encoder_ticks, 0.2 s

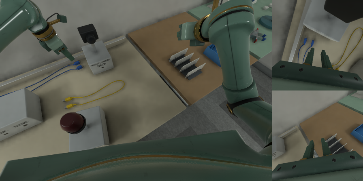R joints 39 30 -17 133 67 -128 78, 529 -246 230, 77 0 -64, 0 -100 0, 25. L joints 77 42 -63 81 111 -109 13, 581 258 121, 8 -15 -99, -84 -55 1, 24. Torso joints 298. Base. Camera 147 -8 514, 47 -6 -88, -12 -99 0
2488,2394,1855,3561,2807,594,2938,25,2919,2520,1329,2974,3312,807,2198,24,298,0,0,2048

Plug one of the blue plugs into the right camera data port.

2487,2394,1855,3561,2806,595,2937,25,2891,2474,1335,2887,3253,844,2101,24,298,0,0,2048
